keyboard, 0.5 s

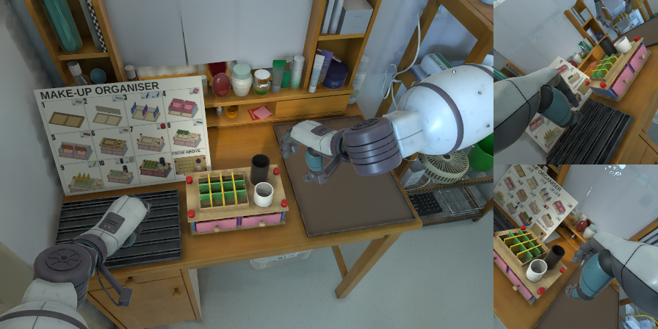R 151 655 508, -5 99 13, -48 -13 87, 58, tips 21 19 153, 34 97 155, 9 97 155. L -221 715 371, -3 91 41, -34 38 -86, 2, tips 21 -42 153, 24 -75 155, 9 -54 93. Base. Camera 1605, 3 79 61, 100 -4 0

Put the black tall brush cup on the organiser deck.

R> d102 f25 s35 i10 q16 j3 z16 thumb 0 -10 0 index 0 10 0 middle 0 10 0
